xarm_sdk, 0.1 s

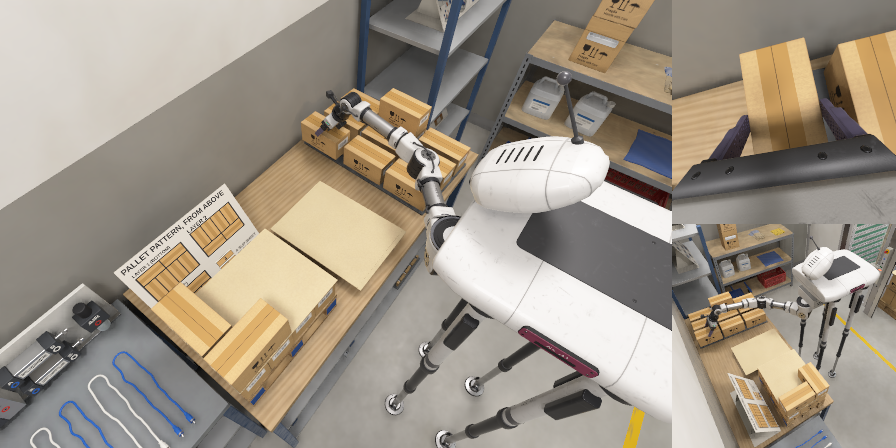R 952 -354 1005, 57 -3 -82, -4 -100 1, 95. Base. Camera 173 598 2081, 34 -45 -83, -79 -61 0
arm.set_servo_cartesian([951.7, -354.2, 1005.3, 179.1, -34.7, -1.7])
arm.set_gripper_position(735)
base.move(0.0, 0.0, 0.0)

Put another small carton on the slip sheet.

arm.set_servo_cartesian([951.8, -305.1, 1027.3, 179.2, -34.7, -1.7])
arm.set_gripper_position(696)
base.move(-0.2, -0.1, 0.0)
